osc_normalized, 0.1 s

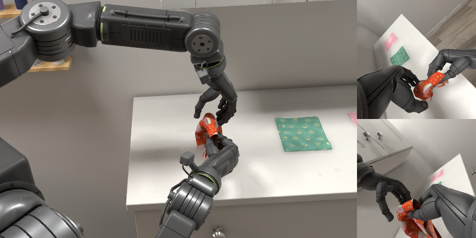R 568 -65 965, 56 83 0, 83 -56 0, 0, tips 11 30 106, 14 42 105, 3 42 107, -11 38 102, -23 40 92. L 591 -34 986, -29 32 -90, -73 54 43, 43, tips 12 -11 105, 18 -67 105, 3 -68 105, -10 -68 102, -23 -70 91. Camera -63 -586 1606, 57 57 -59, 68 -73 -4

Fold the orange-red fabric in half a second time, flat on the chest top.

[0.000, 0.000, 0.000, 0.000, 0.000, 0.000, 1.00, 0.000, 0.000, 0.000, 0.000, 0.000, 0.000, 0.000, 0.000, 0.000, 0.000, 0.000, 0.000, 0.000, 0.000, 0.000, 0.000, 0.000, 0.000, 0.000, 0.000, 0.000, 0.15, 0.000, -0.019, 0.000, 0.000, 0.013, 0.000, 0.000, 0.013, 0.000, 0.000, 0.013, 0.000, 0.000, 0.012, 0.000]
